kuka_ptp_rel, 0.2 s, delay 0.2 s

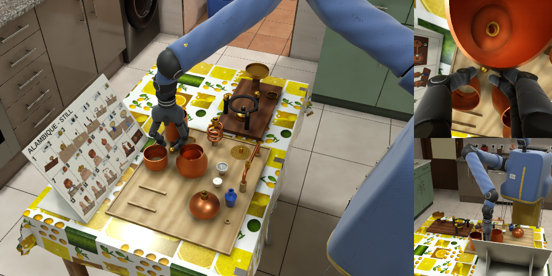R joints 112 -1 -129 84 -53 26 -46, 816 128 54, 0 0 -100, -75 -66 0, 26, tips 0 -25 177, 15 24 178, -15 24 178. Torso joints 580. Base. Camera -27 792 1046, 52 -53 -67, -71 -71 0

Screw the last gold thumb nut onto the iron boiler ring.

PTP_REL {A1 -0.44, A2 -0.06, A3 -0.17, A4 -0.21, A5 0.16, A6 -0.30, A7 -0.09}
GRIP(26.1)
